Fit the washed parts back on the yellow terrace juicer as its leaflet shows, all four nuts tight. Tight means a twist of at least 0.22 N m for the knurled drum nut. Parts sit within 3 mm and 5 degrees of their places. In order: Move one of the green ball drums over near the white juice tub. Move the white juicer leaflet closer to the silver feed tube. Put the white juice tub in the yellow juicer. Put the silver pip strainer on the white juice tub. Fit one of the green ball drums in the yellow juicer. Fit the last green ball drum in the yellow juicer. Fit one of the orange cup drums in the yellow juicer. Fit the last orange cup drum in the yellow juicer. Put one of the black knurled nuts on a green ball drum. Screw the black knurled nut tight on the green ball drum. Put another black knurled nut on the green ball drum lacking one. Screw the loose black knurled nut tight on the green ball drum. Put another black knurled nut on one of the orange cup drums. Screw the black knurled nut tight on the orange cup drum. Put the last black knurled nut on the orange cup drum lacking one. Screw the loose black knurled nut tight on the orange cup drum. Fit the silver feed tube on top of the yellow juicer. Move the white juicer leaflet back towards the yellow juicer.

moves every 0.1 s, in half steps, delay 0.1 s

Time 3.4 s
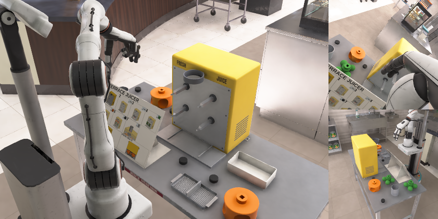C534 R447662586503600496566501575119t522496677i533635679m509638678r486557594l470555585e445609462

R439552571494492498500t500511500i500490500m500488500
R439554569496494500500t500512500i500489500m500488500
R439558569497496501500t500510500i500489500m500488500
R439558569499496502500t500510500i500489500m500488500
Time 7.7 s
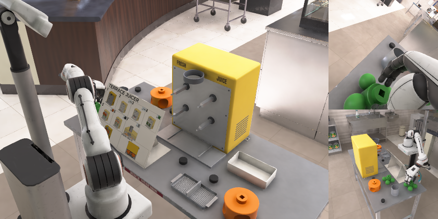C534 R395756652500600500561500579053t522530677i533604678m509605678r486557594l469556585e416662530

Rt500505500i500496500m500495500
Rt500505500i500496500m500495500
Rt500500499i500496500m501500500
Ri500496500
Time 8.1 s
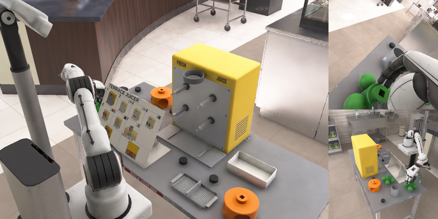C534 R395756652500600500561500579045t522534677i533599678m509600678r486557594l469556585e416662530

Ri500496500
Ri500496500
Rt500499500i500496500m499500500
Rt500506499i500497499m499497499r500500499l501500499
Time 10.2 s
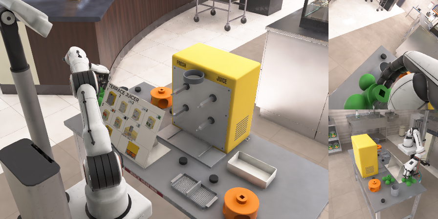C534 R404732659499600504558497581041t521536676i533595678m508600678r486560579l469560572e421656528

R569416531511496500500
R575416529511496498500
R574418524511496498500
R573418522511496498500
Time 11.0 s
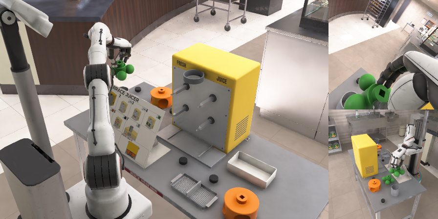C534 R438695671502598519553483583041t521536676i533595678m508600678r486560579l469560572e437646526

R574414498510498495500
R573412494508498495500
R573412489508498495500
R573414483507498494500
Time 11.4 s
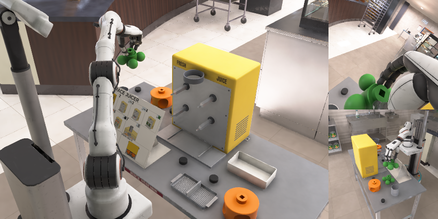C534 R454677671505597525551476583041t521536676i533595678m508600678r486560579l469560572e443642523

R571412476507498494500
R570414469504500495500
R570414463504500495500
R566420457501500496500
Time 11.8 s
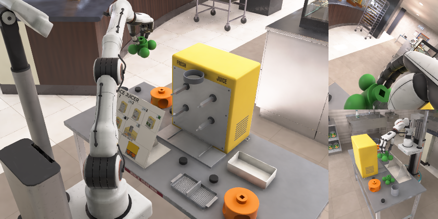C534 R469660666509596528549471582041t521536676i533595678m508600678r486560579l469560572e449636518

R567420449500500496500
R565422443497500497500
R563428436496500499500
R565436431496500500500
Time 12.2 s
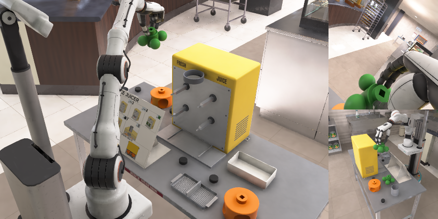C534 R484644655510596527548472583041t521536676i533595678m508600678r486560579l469560572e454631512

R567440425495502502500
R568448423493504502500
R571456422493504502500
R573464423492504503500
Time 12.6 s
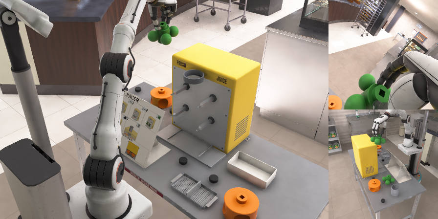C534 R499633639510597523550476583035t521538675i533594678m508595676r486560579l469560572e459625504

R577468423492504503500t504536488i498480494m500485495r500501500
R583472425494506504500
R584478427495508502500
R586482428496510500500
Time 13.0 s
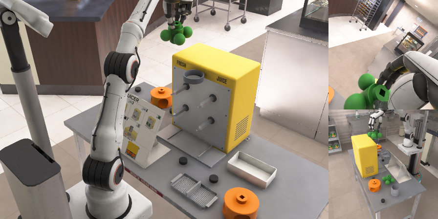C534 R516628623508598518554480582035t520538676i534593677m508595676r486561579l469560572e464622498

R587486429496510500500
R589488431496510500500
R590492434496510499500
R590496434496510499500
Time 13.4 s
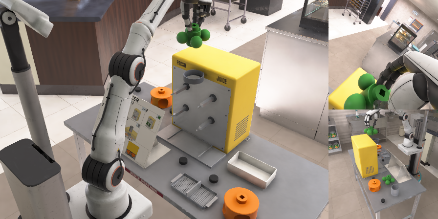C534 R536626609509598515560483578035t520538676i534592677m508595676r486561579l469560572e469621493

R590498434499510497500
R592500433499512497500t505537487
R590502434499512497500
R588504433497510497500
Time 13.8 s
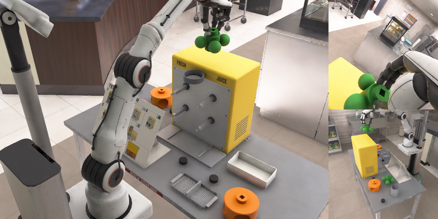C534 R555627596511598514565483574035t520538676i534592677m508595676r486561579l469560572e475621489

R591508432498510495500
R588510433498510495500
R585512434498512495500
R585516434498512495500
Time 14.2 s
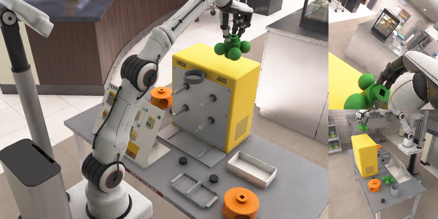C534 R575630581514598511570482569035t520538676i534592677m508595676r486561579l469560572e480622486

R585518434498510495500
R583522435497508497500
R583528435497508497500
R582532437498508495500
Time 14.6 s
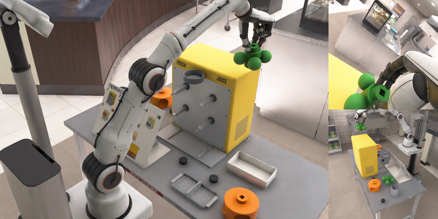C534 R594635568517598508574482565035t520538676i534592677m508595676r486561579l469560572e487625483

R581538435498508495500
R576544441497506497500t506538487m500486495
R574552447497506497500
R574562453
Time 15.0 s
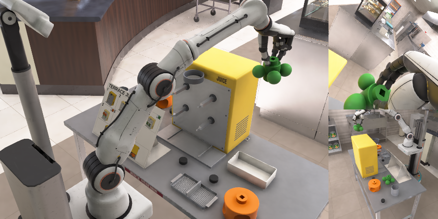C534 R610644556518598506577482562035t521538676i534593677m508595676r486561579l469560572e492627481

R569570460496502499500
R562580468496500500500
R553586480497498501500
R544590491497496501500
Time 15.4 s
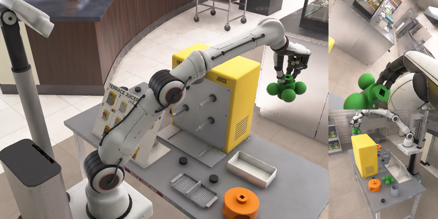C534 R626663548518598503577485562035t521538676i535593677m508595676r486561579l469560572e502634480

R536592501497496501500
R520560503
hold
R494488498501500498500
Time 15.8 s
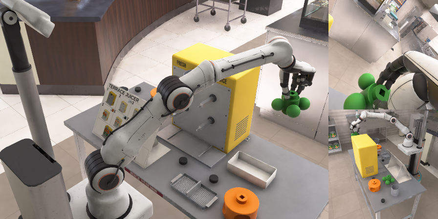C534 R632677548516599502576486564034t521538676i535593677m508595676r486561579l469560572e506638481

R496492500
hold
R499504502
R503538508499496502500m500487496
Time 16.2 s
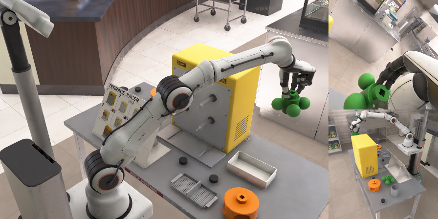C534 R632677549516599502576486564034t521538676i535593677m508595676r486561579l469560572e507638481

R510582519498492506500
R510606530497490507500
R503604536500490506500
R494598538500490506500
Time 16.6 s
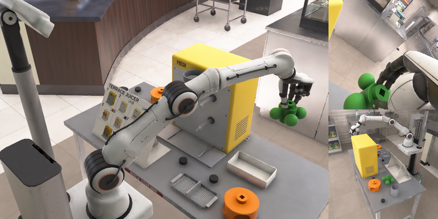C534 R633698555511599501572491569035t521538676i535593678m508595677r486561579l469560572e512646484

R487596538500490506500
R482598542500490506500
R480596541500490506500
R475592542500490506500
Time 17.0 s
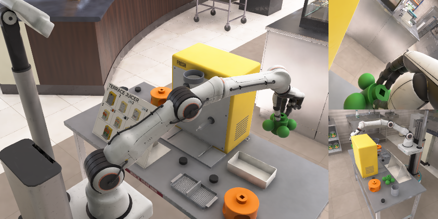C534 R630720564506600500567496574034t521538676i535593678m508595677r486561579l469560572e516655489

R473592541500490504500
R473594537500490504500
R476594529500492504500
R479586520500496504500
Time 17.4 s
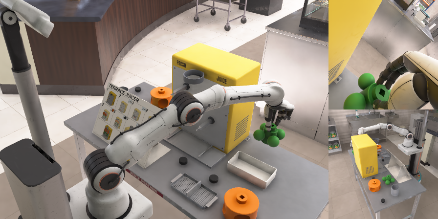C534 R625741572502600500561499579034t521538676i535593678m508595677r486561579l469560572e518662493

R485574511501498503500
R492556503
R496538500
R498516499
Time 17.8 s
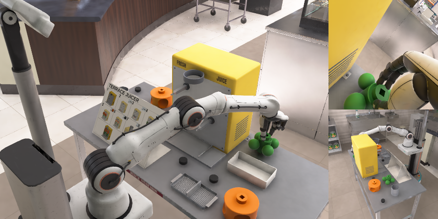C534 R623755574500600500560500580034t521538676i535593677m508595677r486561579l469560572e519667494

hold
hold
R498496499
hold
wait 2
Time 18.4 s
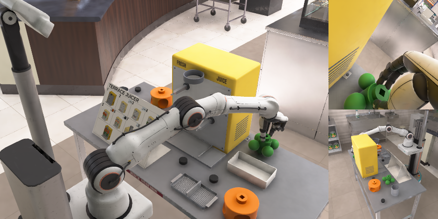C534 R623755574501600500561500580035t521538676i535593678m508595677r486561579l469560572e519667494

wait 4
Rt504527492i497486496m500491497
Rt501508498i499496499m500497499
Rt500499500i500501500m500501500
Rt500499500i500501500m500501500
Rt500499500i500502500m500502500
Rt500499500i500502500m500502500
